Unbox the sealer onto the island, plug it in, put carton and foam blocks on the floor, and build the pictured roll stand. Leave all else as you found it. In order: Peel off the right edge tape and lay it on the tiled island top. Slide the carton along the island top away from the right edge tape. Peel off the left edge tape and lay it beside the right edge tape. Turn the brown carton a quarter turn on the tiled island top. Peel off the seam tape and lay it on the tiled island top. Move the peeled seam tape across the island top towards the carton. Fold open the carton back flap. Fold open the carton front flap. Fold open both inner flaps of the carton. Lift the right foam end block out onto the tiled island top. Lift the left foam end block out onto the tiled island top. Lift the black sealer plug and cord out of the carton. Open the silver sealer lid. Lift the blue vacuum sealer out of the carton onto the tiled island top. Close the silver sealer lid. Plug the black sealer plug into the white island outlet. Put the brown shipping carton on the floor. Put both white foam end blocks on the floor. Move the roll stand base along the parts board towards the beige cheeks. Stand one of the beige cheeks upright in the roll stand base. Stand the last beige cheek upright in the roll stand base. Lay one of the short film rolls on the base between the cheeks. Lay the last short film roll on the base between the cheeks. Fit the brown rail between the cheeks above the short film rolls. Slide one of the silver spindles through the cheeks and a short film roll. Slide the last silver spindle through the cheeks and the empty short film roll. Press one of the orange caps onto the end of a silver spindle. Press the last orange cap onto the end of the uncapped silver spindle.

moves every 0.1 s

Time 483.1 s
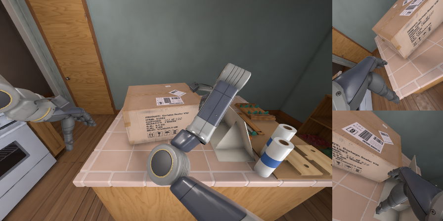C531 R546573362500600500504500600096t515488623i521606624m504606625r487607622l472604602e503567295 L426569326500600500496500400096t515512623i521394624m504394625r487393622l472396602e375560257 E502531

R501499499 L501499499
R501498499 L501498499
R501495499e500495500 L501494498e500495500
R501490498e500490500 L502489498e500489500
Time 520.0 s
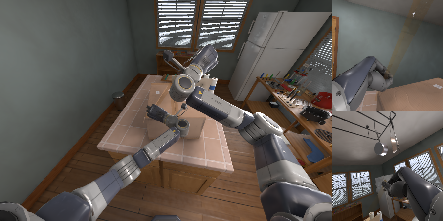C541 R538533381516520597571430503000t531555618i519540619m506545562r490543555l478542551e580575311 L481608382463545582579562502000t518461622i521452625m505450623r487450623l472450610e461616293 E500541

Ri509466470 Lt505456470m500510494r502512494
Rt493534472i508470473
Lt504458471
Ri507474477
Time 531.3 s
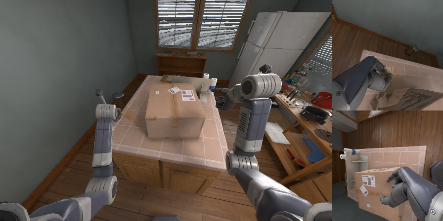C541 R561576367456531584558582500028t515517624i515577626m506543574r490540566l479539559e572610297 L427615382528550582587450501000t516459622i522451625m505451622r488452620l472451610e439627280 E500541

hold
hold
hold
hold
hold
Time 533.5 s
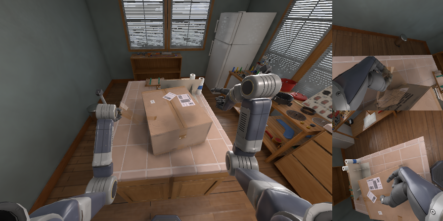C541 R561576367456531584558582500028t515517624i515577626m506543574r490540566l479539559e572610297 L427615382528550582587450501000t516459622i522451625m504451622r488453620l472451610e440627280 E500541

B527545465
B522538470
B518531476
B513522483
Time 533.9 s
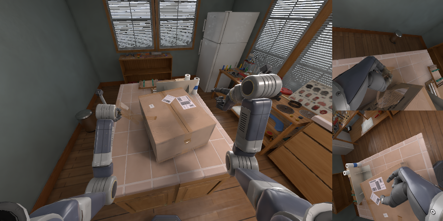C541 R562576366456531584558582500028t515517624i515577626m506543574r490540566l479539559e572610296 L427615382528550582587450501000t516459622i522451625m504451622r488453620l472451610e439627280 E500541

B507513490
hold
hold
hold
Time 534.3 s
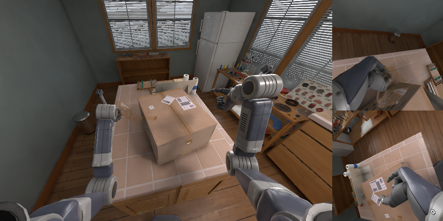C541 R562576366456531584558582500028t515517624i515577626m506543574r490540566l479539559e572610296 L427614381528550582587450501000t516459622i522451625m504451622r488453620l472451610e440627280 E500541

hold
hold
Li495532480r501503499
hold
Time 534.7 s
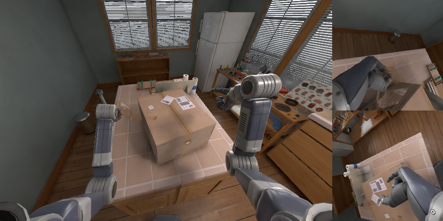C541 R561576367456531584558582500028t515517624i515577626m506543574r490540566l479539559e572610297 L427615382528550582587450501000t516459622i521451625m504451622r488453620l472451610e439627280 E500541

hold
hold
hold
hold
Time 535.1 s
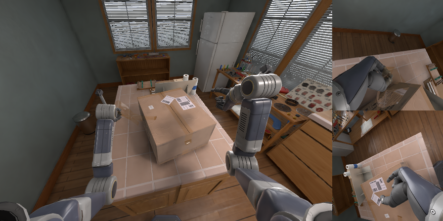C541 R561576367456531584558582500028t515517624i515577626m506543574r490540566l479539559e572610297 L427614382528550582587450501000t516459622i521451625m504451622r488453620l472451610e439627280 E500541

hold
L491497505
L481493512
L473491517
